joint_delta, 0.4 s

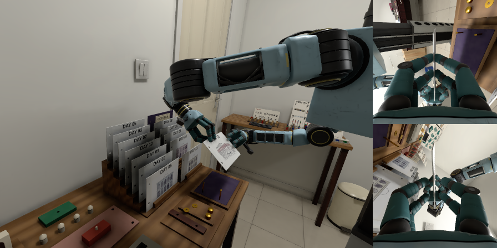R joints 16 -1 -26 64 104 -84 -138, 375 113 181, -29 95 12, -53 -26 81, 22, tips 19 -19 131, 19 19 131, -19 19 131, -19 -19 131. L joints 69 49 -88 77 -56 107 55, 367 233 212, -74 -35 -58, 52 25 -82, 0, tips 19 4 129, 19 -7 130, -19 -7 130, -19 4 130. Torso joints 812. Base. Camera -101 684 454, 78 -56 -28, -56 -83 8

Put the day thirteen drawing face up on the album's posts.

R500498498502497502501485t500509500i500493500m500493500r500507500 Lt500473481i500541463m500541463r500462465 B500500500
